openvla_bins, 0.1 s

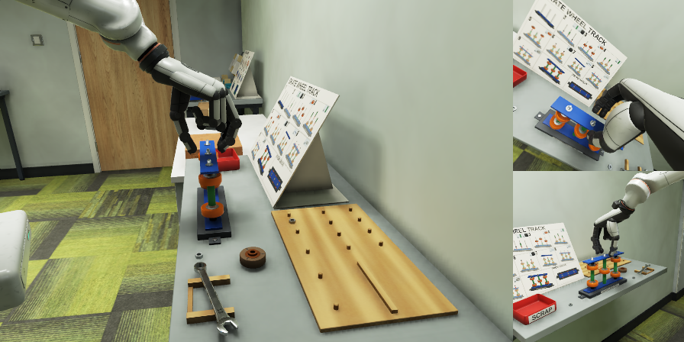R -110 -61 805, 7 94 35, 99 -11 11, 44, tips 21 34 177, 34 99 179, 9 99 178, -14 57 94, -30 55 84. Base. Camera 1192, -2 -94 -35

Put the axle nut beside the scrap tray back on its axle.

128 126 127 128 128 128 83 128 128 128 128 128 128 128 128 128 128 128 128 128 128 128 128 128 128
